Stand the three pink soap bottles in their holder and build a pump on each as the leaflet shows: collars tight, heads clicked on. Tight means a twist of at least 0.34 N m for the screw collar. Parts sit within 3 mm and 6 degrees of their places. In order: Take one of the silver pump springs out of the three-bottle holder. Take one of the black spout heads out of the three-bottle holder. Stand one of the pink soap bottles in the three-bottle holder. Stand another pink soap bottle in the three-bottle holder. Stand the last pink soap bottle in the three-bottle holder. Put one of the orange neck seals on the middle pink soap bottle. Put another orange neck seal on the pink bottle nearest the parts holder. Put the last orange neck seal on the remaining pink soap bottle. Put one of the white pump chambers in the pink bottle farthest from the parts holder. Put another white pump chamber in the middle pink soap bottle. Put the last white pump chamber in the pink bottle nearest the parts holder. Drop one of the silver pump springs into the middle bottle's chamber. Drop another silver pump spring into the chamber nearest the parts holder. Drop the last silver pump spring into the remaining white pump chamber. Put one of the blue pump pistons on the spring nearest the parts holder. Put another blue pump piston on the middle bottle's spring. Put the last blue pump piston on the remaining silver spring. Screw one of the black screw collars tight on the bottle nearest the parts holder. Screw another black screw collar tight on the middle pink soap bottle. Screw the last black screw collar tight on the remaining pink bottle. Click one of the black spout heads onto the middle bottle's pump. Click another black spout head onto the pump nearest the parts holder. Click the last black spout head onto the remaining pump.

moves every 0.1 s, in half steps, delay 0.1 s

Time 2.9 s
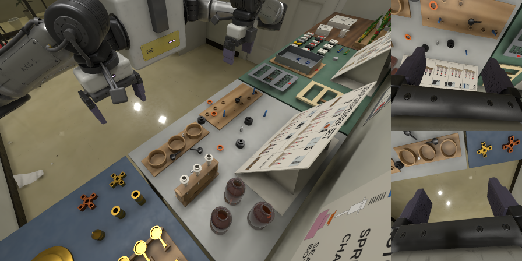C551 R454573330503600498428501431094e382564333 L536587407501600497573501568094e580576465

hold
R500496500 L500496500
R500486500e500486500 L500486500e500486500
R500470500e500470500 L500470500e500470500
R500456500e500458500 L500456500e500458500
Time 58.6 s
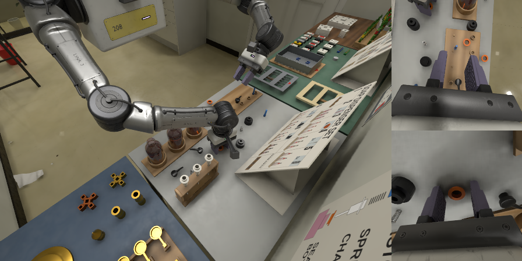C551 R520650351503600497412501452043e443583338 L539608398448573455436502577032e564570502

hold
hold
hold
R500498500
R500498500500500500460
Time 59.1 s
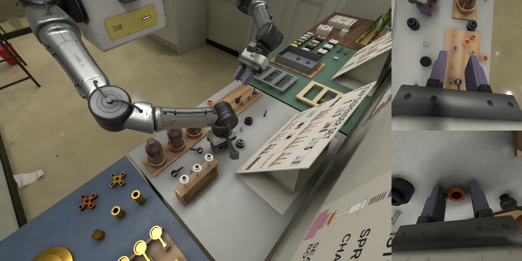C551 R520650351503600497412501452043e443584338 L539608398448573455436502577032e564570502

R500498500500500500460
R500498500500500500460
hold
R500500500500500500467
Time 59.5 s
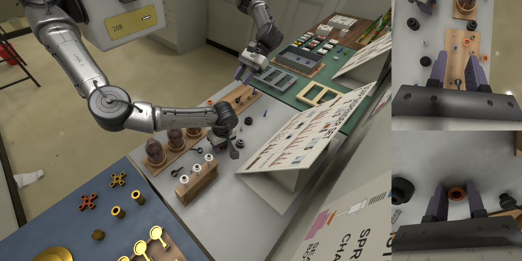C551 R520650351503600497412501452026e443583338 L539608398448573455436502577032e564570502

hold
hold
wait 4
R500476500
R498446500
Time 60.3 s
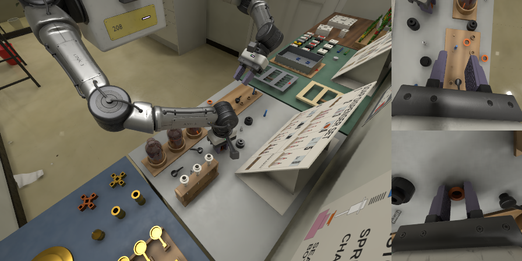C551 R520647351503600497412501452025e443583337 L539608398448573455436502577032e564570502

R488420498e484458466
R470412498e472454456
R454406502e460454452
R444404504
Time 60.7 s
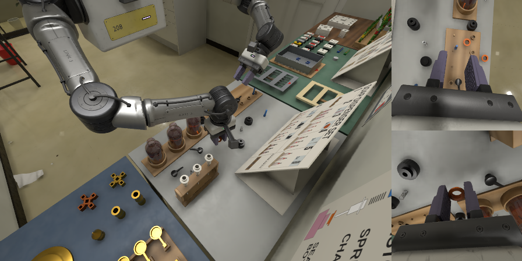C551 R513628351503600497412501452025e437574329 L539608398448573455436502577032e564570502

R440400504
R438402506
R428412506
R416426507
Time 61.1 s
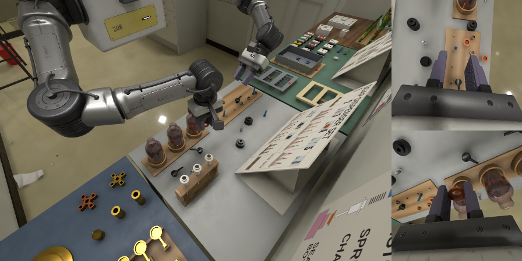C551 R501610352503600497412501452025e426565320 L540608398448573455436502577032e564570502

R400456507e420476465
R394484507
R412510507
R438526508502500502500
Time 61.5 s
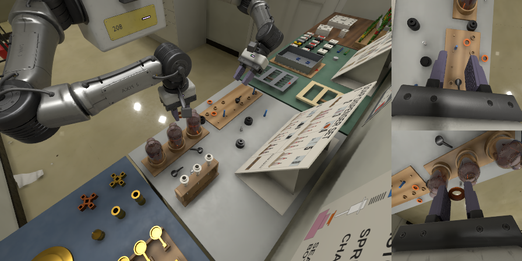C551 R480605354503600497412501452025e410563314 L539608398448573455436502577032e564570502

R470526506
R490518502
R500514500
R502512500
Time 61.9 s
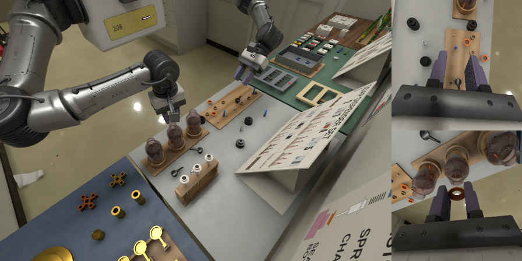C551 R477609354502600498412501452025e406565314 L540608398448573455436502577032e564570502

R502512500
R500510498
R500506500
hold
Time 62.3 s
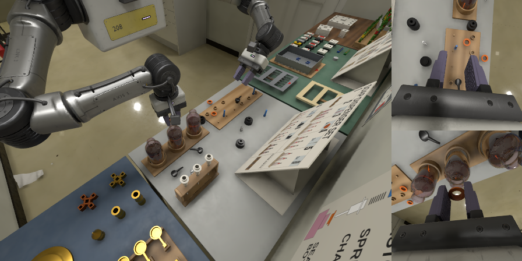C551 R477611354503600498412501452025e406566314 L539608398448573455436502577032e564570502

R500502500
hold
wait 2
R500502500
R500506500
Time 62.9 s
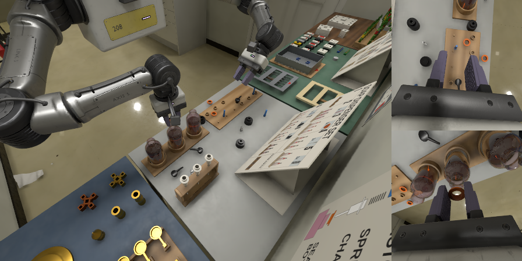C551 R477611354503600498412501452025e406566314 L539608398448573455436502577032e564570502

R500510500
R498512500
R498510500
R500510500
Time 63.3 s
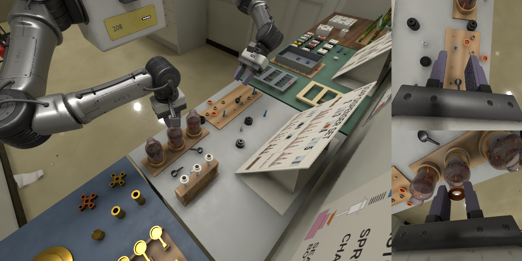C551 R477613354502600498412501452025e406567315 L539608398448573455436502577032e564570502

R502510500
R500512500
R500512500
R500510500
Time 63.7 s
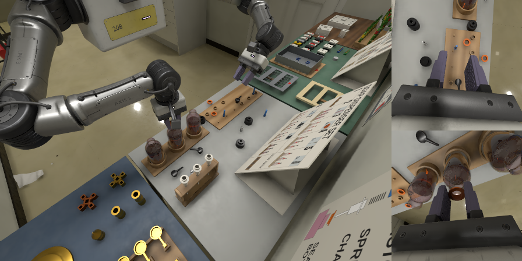C551 R477616354502600498412501452025e406569315 L539608398448573455436502577032e564570502

R500510500
R500500500
hold
hold
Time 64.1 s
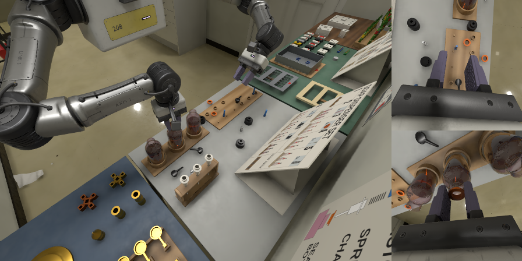C551 R477616354503600498412501452025e406569315 L540608398448573455436502577032e564570502

hold
hold
hold
hold
R500496500506500502500
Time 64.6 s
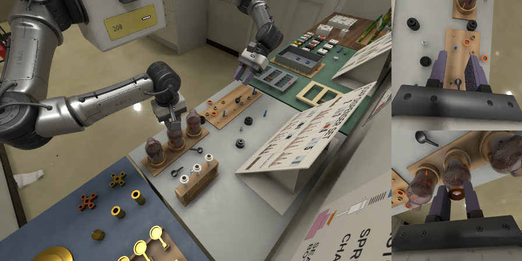C551 R477616354503600498412501452025e406569315 L539608398448573455436502577032e564570502

R500492502508500504500
R500494500506500504500
R500500500504500502500
R500506500
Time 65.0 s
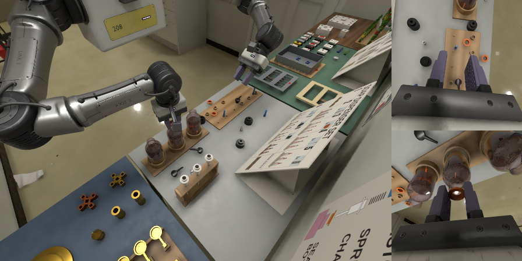C551 R477615354500600503412501452025e406569315 L540608398448573455436502577032e564570502

R500508500
R500508500
R500508500
R500500500
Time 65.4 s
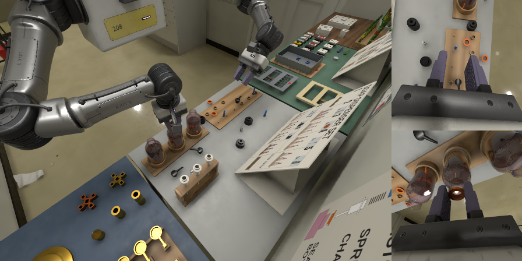C551 R477616354500600502412502452025e405569315 L540608398448573455436502577032e564570502

hold
hold
hold
hold
hold
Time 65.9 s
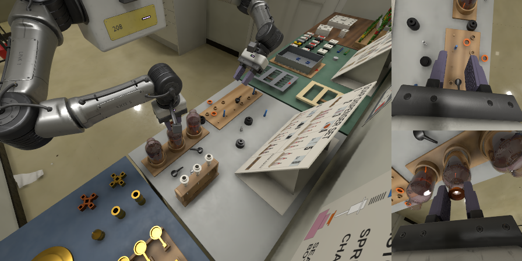C551 R477616354500600503412501452025e406569315 L539608398448573455436502577032e564570502

hold
R498496502
R498494502
hold
R500500500
R500504500
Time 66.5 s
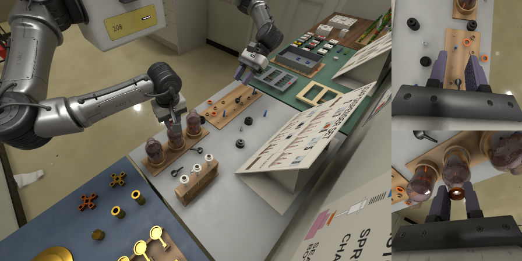C551 R477615354500600503412501452025e405569315 L539608398448573455436502577032e564570502

R500508500
R500508502
R500508502
R500508500
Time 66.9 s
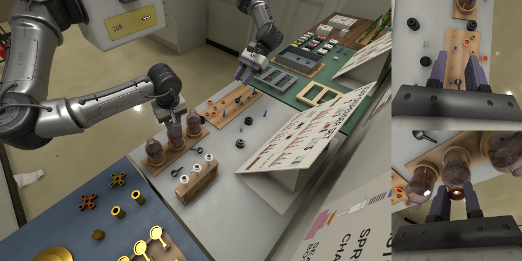C551 R477617354500600503412501452025e405570315 L539608398448573455436502577032e564570502

R500506498
R500500500
hold
hold
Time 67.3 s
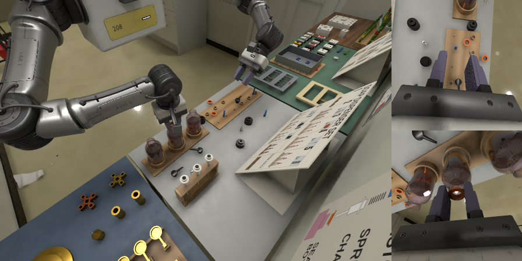C551 R477617354500600503412501452025e405570315 L539608398448573455436502577032e564570502

hold
hold
hold
R500500500500500500514
R500500500500500500511
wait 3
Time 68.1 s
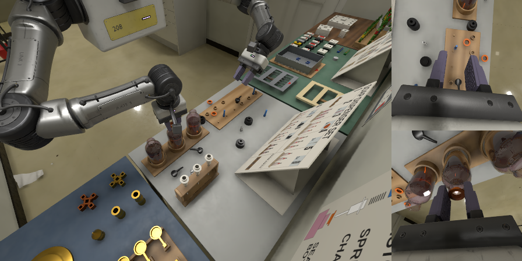C551 R477617354500600503412501452036e405570315 L540608398448573455436502577032e564570502

hold
hold
hold
R500474500
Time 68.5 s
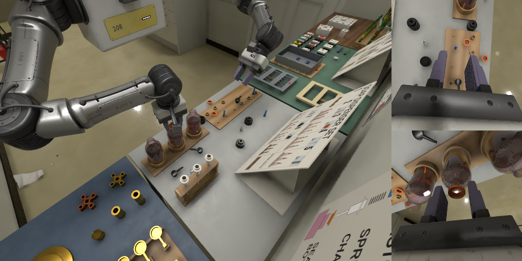C551 R477617354500600503412501452036e405570315 L539608398448573455436502577032e564570502

R502450506500500500506
R518448532500496500500
R536462562500494500500
R549480588498492500500
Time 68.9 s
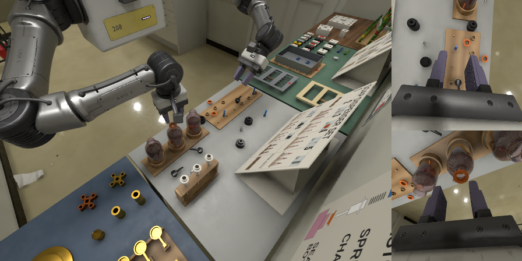C551 R482607363500600502414501449042e412567316 L539608398448573455436502577032e564570502

R555494598498490500500
R555506600498490498500
R553516600498490498500e594514549
R549532596498490498500e588518555
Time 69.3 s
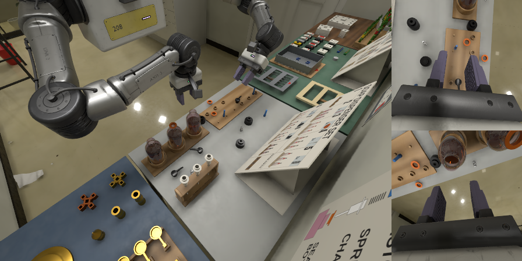C551 R494609385501600500418501443042e433569325 L539608398448573455436502577032e564570502

R549546590498490498500e578524558
R545560586500488498500
R541568580500488498500
R540574576498490498500
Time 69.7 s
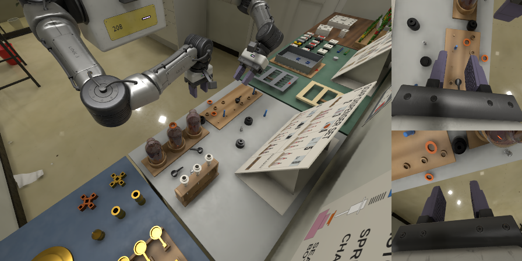C551 R503622402502600499423501437042e448576338 L539608398448573455436502577032e564570502

R538574574498490498500
R538576576498490498500
R536574570500490498500
R526568548500494498500
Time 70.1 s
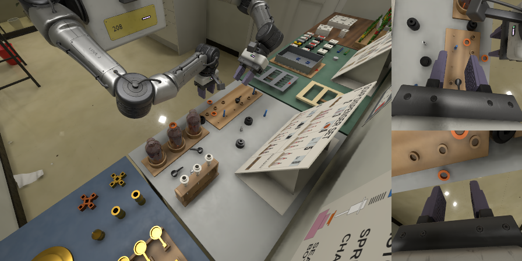C551 R510636416502600499427501432042e458585354 L540608398448573455436502577032e564570502

R514558520
R504534502
R500512498
hold
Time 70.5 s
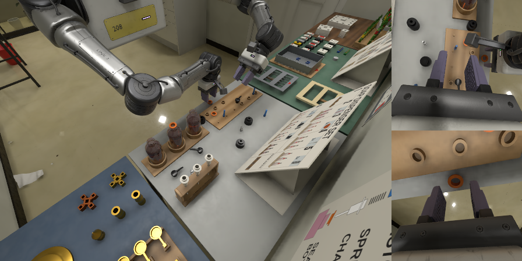C551 R512644419503600498428501431042e458589358 L539608398448573455436502577032e564570502

hold
R500512500e502498502
R500522502500498500500
R502520502
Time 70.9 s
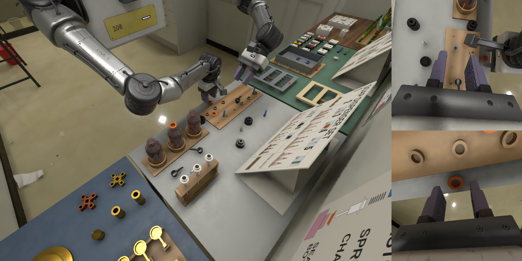C551 R512646419503600498428501431042e458589359 L539608398448573455436502577032e564569502

R500514500
R500510498
R500510498
R500510500
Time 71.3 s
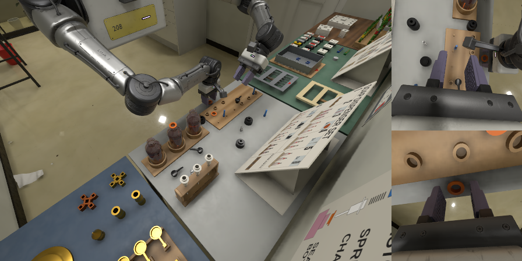C551 R512649419503600498428501431042e458590359 L539608398448573455436502577032e564570502

R500508502
R500506502
R500502500
hold
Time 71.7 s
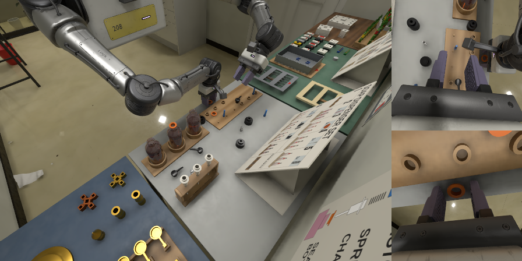C551 R512650419503600498428501431042e458591360 L539608398448573455436502577032e564570502

hold
R500500500500500500460
R500500500500500500460
R500500500500500500460
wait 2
R500500500500500500464
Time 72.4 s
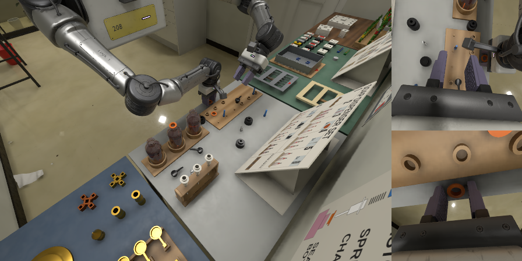C551 R512650419503600498428501431027e458591360 L539608398448573455436502577032e564570502

hold
hold
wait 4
R500474500
R498446496
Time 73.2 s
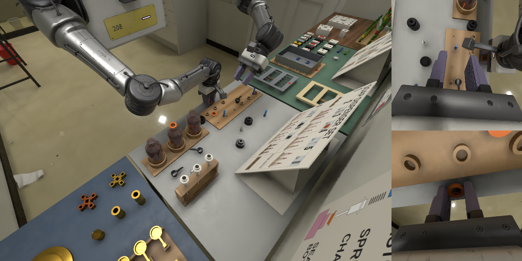C551 R512648419503600498428501430025e458590359 L539608398448573455436502577032e564570502

R494428476
R484426452
R474428430e474456432
R467432418e462454424
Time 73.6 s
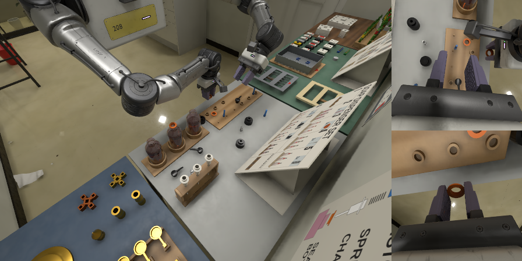C551 R510635413503600499428501430025e455582349 L540608398448573455436502577032e564570502

R465434412e452456424
R467436412e448458430
R467436412e446454434
R467436412
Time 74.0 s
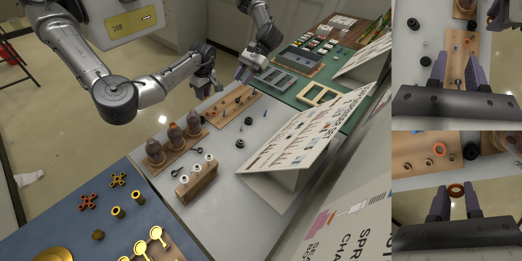C551 R501619392503600499428501430025e444573333 L539608398448573455436502577032e564570502

R467436410
R467440414500502502500
R472464432
R482490452
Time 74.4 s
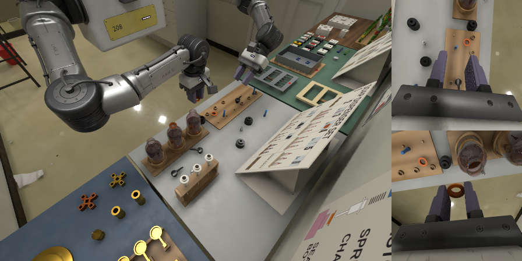C551 R494607374503600499427501431025e432565322 L539608398448573455436502577032e564570502

R492508476
R498512492
R500514500
R500512502
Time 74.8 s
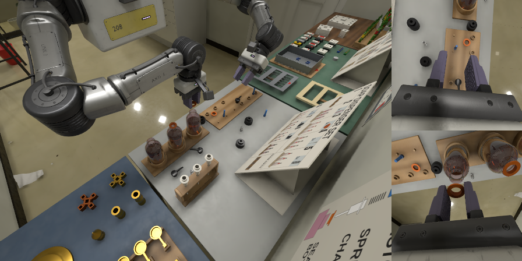C551 R493609371503600499428501431025e429566321 L540608398448573455436502577032e564570502

R500512500
R500510500
R500506500
hold
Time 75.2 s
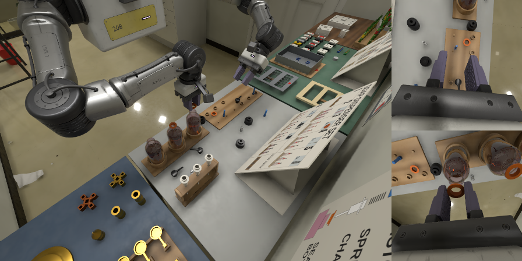C551 R493611371503600498428501431025e429567322 L539608398448573455436502577032e564570502

hold
hold
R498504500
R498508502
R498512502
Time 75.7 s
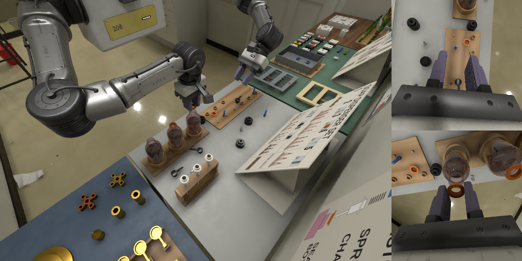C551 R493612371503600499428501431025e429567322 L539608398448573455436502577032e564570502

R498512502
R500510500
R500510500
R500510500
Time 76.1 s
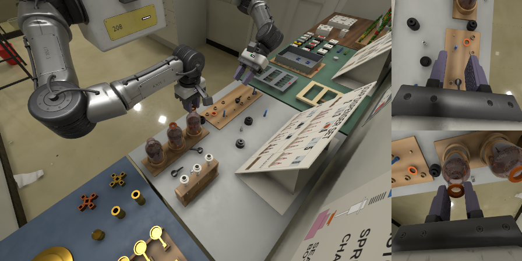C551 R493614371503600499428501431025e428569322 L539608398448573455436502577032e564570502

R500512500
R500512500
R500512500
R500510500
